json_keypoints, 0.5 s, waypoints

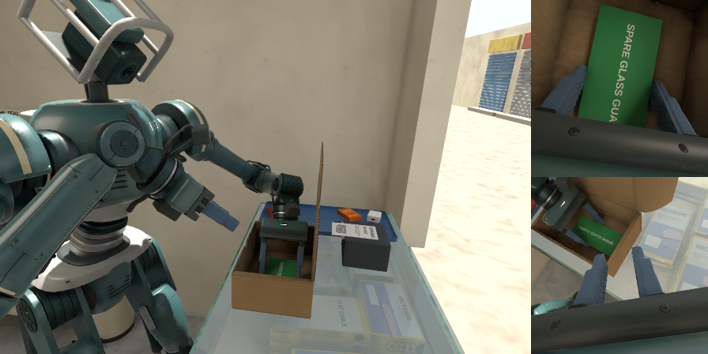R 403 -54 230, 37 65 -67, 87 -50 0, 30. L 412 146 20, 20 -54 -82, -94 -35 0, 73. Base. Camera 710 -472 466, -46 83 -30, 87 49 3
{"right": {"points": [358.3, -131.4, 309.5, 381.4, -41.5, 229.6, 424.4, -66.1, 229.7]}, "left": {"points": [388.1, 211.1, 118.0, 368.5, 129.9, 19.9, 456.1, 162.4, 20.1]}, "base": [0.0, 0.0, 0.000]}

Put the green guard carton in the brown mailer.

{"right": {"points": [358.4, -131.4, 309.4, 381.5, -41.5, 229.5, 424.6, -66.1, 229.6]}, "left": {"points": [388.2, 211.2, 117.7, 361.0, 127.2, 19.8, 463.6, 165.2, 19.8]}, "base": [-0.2, 0.0, 0.000]}
